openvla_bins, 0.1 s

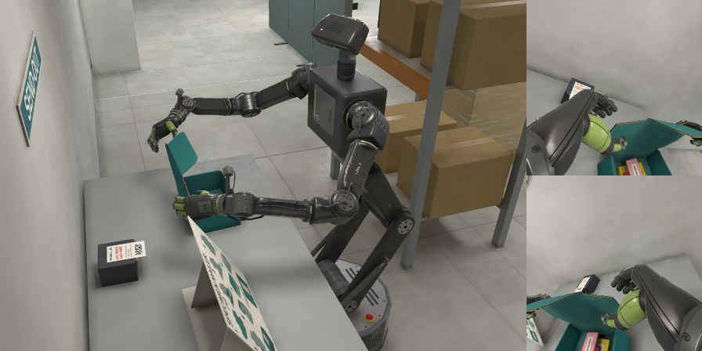R -360 -116 1929, 26 77 -58, -96 16 -21, 52, tips 15 13 124, 21 81 126, 4 80 126, -13 81 122, -27 83 109. L -231 63 1630, -40 -16 90, 90 -24 36, 52, tips 15 -13 124, 21 -80 126, 4 -80 125, -12 -82 121, -27 -83 109. Base. Camera 1119, -1 -85 -53

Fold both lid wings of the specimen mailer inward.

129 129 127 128 128 128 139 128 128 128 128 128 128 128 128 128 128 128 128 128 128 128 127 127 130 128 128 128 138 128 128 128 128 128 128 128 128 128 128 128 128 128 128 128 128 128 128
